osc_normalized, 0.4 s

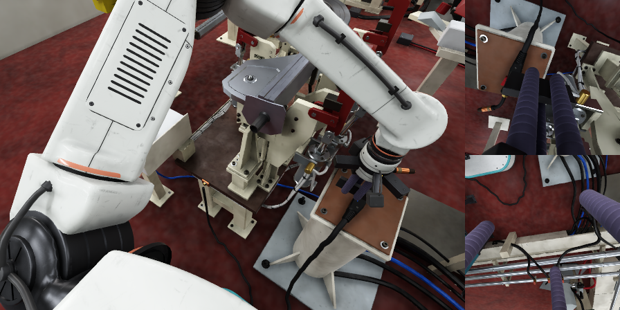R 444 -344 1103, 0 1 -100, 80 60 0, 116. L 520 -35 905, 1 0 -100, -49 87 -1, 18. Camera 116 40 1437, 49 34 -80, 57 -82 0

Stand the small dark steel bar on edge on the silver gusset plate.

[0.000, 0.000, 0.000, 0.000, 0.000, 0.000, -1.00, -0.134, 0.461, 0.350, 0.000, 0.000, 0.000, 1.00]
